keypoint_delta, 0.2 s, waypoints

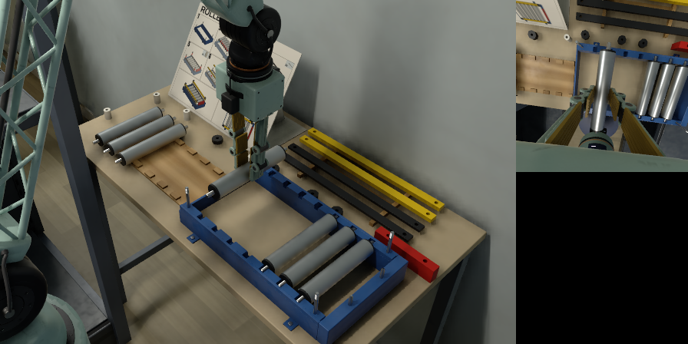R -18 810 969, -2 100 2, 68 2 -73, 37. Camera 990, 0 65 76, 100 0 0

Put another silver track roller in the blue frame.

R538507461510501489497499503
